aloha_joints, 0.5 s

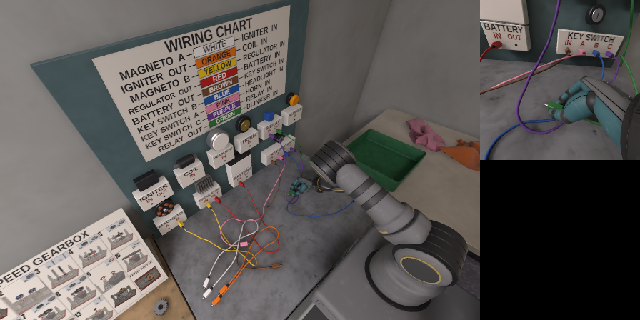R joints -6 65 -38 114 -46 -67 89, 489 -103 11, 25 57 -78, 92 -40 0, 1, tips 14 30 104, 13 49 105, 5 37 61. Torso joints 596. Base. Camera 125 401 800, 60 -40 -69, -62 -78 -8
[-0.097, 1.134, -0.660, 1.984, -0.799, -1.170, 1.550, 0.01, 0.014, 0.030, 0.104, 0.013, 0.049, 0.105, 0.005, 0.037, 0.061, 0.596, 0.000, 0.000, 0.000]

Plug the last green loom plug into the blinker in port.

[-0.121, 1.086, -0.692, 2.016, -0.829, -1.167, 1.574, 0.00, 0.014, 0.040, 0.100, 0.015, 0.038, 0.101, 0.005, 0.037, 0.056, 0.595, 0.000, 0.000, 0.000]
